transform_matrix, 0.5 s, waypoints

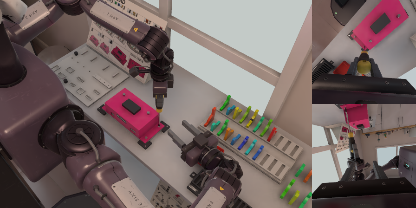R 374 -269 237, 14 99 -6, -99 14 4, 50. L 452 -116 191, 0 0 -100, 74 68 0, 31. Base. Camera -76 -599 1038, 46 44 -77, 69 -73 0
right matrix: -0.052 -0.989 0.137 0.374 -0.050 0.140 0.989 -0.269 -0.997 0.044 -0.057 0.237; gripper: 0.050
left matrix: -0.677 0.736 -0.004 0.452 0.736 0.677 -0.002 -0.116 0.001 -0.005 -1.000 0.191; gripper: 0.031
base: 0.000 0.000 0.000

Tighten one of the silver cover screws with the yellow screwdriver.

right matrix: -0.052 -0.989 0.137 0.374 -0.050 0.140 0.989 -0.269 -0.997 0.045 -0.057 0.237
left matrix: 0.204 0.979 -0.003 0.450 0.979 -0.204 -0.003 -0.115 -0.004 -0.002 -1.000 0.189; gripper: 0.000
